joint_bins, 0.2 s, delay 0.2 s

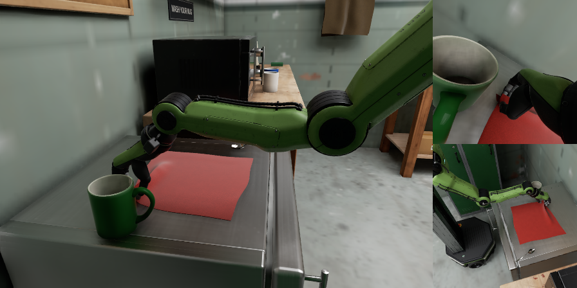R joints 34 6 62 -59 8, 677 -226 12, 1 0 -100, 98 -17 1, 13, tips 16 39 120, 21 65 123, 4 70 123, -12 73 122. Torso joints 775. Camera 389 282 354, 18 -91 -37, -98 -19 -2

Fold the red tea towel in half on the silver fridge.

127 128 130 127 128 170 128 125 128 128 122 128 128 127 127 128 128 128 128
